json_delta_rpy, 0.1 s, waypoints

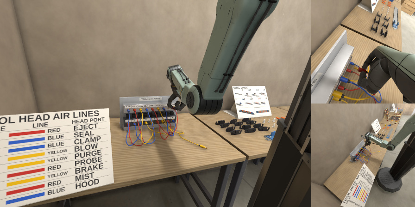R 372 -438 162, 39 7 -92, -73 -58 -36, 1, tips 22 41 128, 25 68 130, 8 54 76, -13 51 67. Base. Camera 103 386 491, 41 -85 -32, -89 -45 6

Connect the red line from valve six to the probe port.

{"arm": {"position": {"x": 18.5, "y": -10.5, "z": -20.4}, "rotation": {"roll": 3.5, "pitch": 2.9, "yaw": -0.6}, "grip": 0.00, "thumb": {"thumb_x": 0.9, "thumb_y": 5.8, "thumb_z": -2.2}, "index": {"index_x": 0.5, "index_y": -4.6, "index_z": -2.5}, "middle": {"middle_x": 0.0, "middle_y": -0.8, "middle_z": 0.6}, "ring": {"ring_x": 0.1, "ring_y": -0.8, "ring_z": 0.5}}, "base": {"forward": -1.0, "left": 0.0, "turn_left": 0.0}}
